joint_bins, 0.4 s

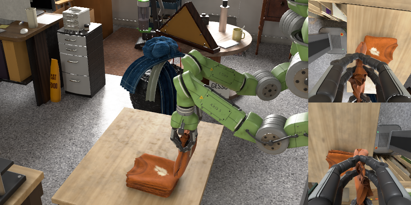R joints -23 -22 74 65 115 158 -45, 431 -37 226, 0 6 -100, -100 -1 0, 0, tips 19 -4 147, 18 5 147, -18 10 146, -18 -7 143. L joints -11 -34 84 66 68 -153 -103, 426 116 227, 0 -6 -100, 100 1 0, 0, tips 18 2 147, 18 -7 148, -18 -7 148, -18 11 148. Torso joints 793. Base. Camera 254 1173 1024, 22 -83 -50, -97 -26 1

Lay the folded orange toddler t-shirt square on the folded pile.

119 131 130 119 141 114 146 0 128 128 128 128 128 128 128 128 128 128 128 128 140 126 124 134 129 128 119 0 128 128 128 128 128 128 128 128 128 128 128 128 127 128 128 128
